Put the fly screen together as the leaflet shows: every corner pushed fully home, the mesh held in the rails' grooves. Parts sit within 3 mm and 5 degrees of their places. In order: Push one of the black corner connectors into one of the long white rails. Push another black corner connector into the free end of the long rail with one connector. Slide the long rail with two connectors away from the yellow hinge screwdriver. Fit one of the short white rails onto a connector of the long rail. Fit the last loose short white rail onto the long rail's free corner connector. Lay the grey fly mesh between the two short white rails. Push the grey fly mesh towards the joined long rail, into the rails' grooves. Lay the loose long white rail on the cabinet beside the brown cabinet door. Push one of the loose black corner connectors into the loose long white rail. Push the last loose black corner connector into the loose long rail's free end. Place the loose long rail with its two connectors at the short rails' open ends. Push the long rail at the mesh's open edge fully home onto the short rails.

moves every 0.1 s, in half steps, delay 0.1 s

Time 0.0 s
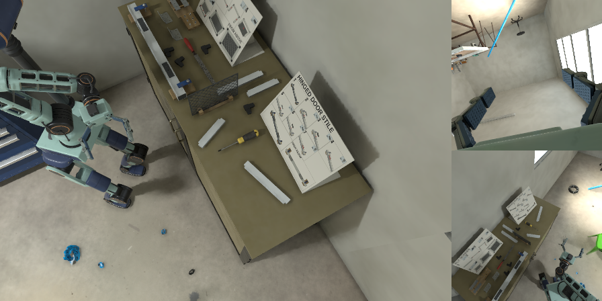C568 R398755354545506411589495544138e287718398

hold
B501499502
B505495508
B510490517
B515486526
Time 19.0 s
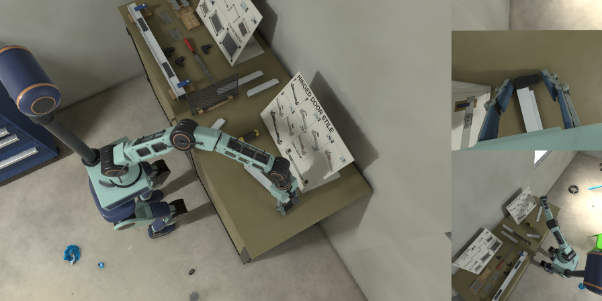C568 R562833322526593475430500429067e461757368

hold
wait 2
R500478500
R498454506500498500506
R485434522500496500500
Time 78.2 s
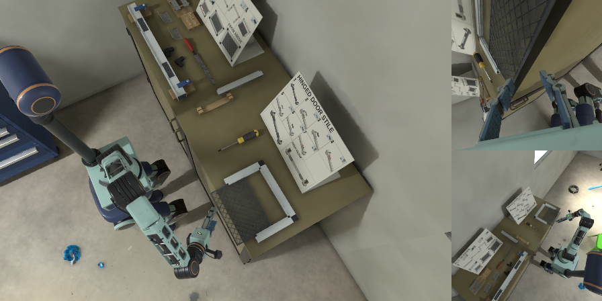C568 R482835309522571567499569428060e422734317

R504494500446464507500
R508492497445462505500
R510492495448462502500
R516492491449462500500
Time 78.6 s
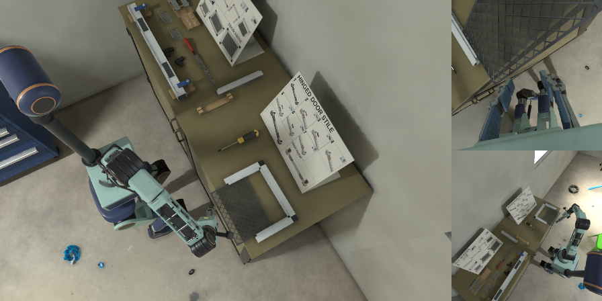C568 R484834308504593537521536409060e422726332

R517490489449464500500
R517488489453466499500
R514488490465474497500
R511494494479484498500
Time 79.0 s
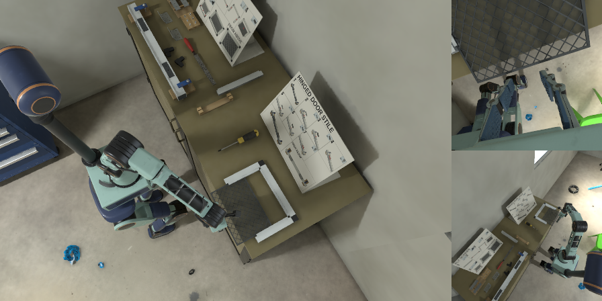C568 R488831306500600505544504410060e419722342

R503498497489492500500
hold
hold
hold
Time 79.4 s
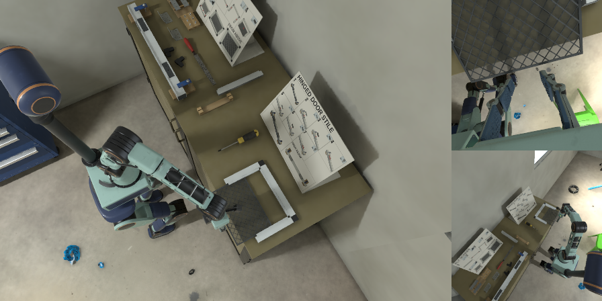C568 R488831306500600500547500412060e419722344

R502510501
R504520501
R507518503
R510508506
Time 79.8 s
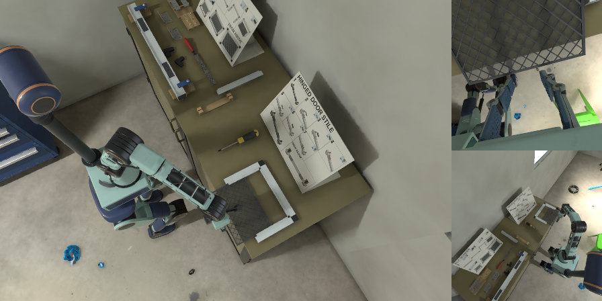C568 R489834306500600500547500412060e421722343

R516500508
R519498512
R528498515
R537496521
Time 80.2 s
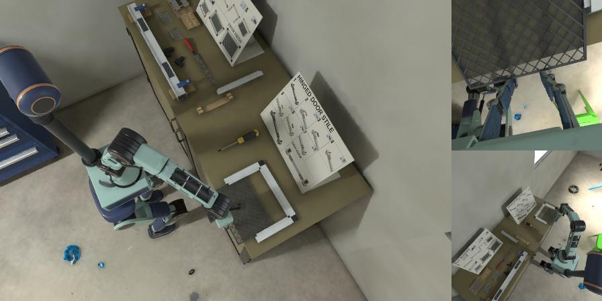C568 R493834308500600500547500412060e423724343

R541498522
R539498521
R548500527
R562500534
